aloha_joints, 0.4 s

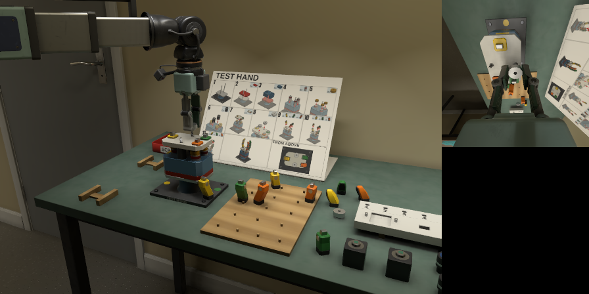R joints 32 88 90 96 0 -88 -124, 597 -342 183, 0 0 -100, 100 3 0, 25. Torso joints 706. Base. Camera -176 -850 456, 82 45 -35, 47 -88 -2
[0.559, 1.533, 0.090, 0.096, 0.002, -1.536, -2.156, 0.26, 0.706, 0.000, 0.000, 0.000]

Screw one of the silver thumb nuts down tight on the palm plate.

[0.558, 1.516, 0.091, 0.096, 0.002, -1.519, -2.154, 0.02, 0.706, 0.000, 0.000, 0.000]
